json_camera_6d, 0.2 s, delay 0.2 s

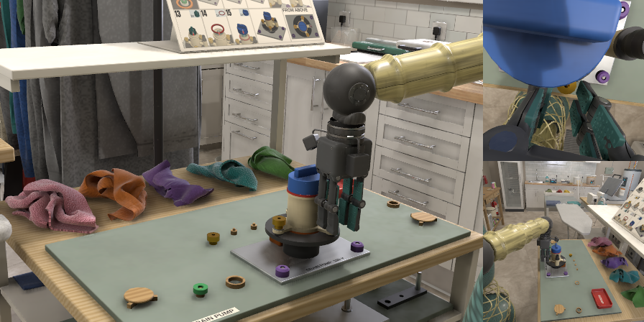R 171 101 1133, -3 95 30, 88 -11 46, 32. Camera 533, 3 -95 -30
{"arm": {"position": [0.171, 0.101, 1.133], "rotation": [-0.468, -0.280, 0.838, 0.883, -0.113, 0.455], "gripper": 0.032}}

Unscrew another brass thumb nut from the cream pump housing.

{"arm": {"position": [0.169, 0.101, 1.132], "rotation": [-0.363, -0.290, 0.885, 0.931, -0.074, 0.357], "gripper": 0.016}}
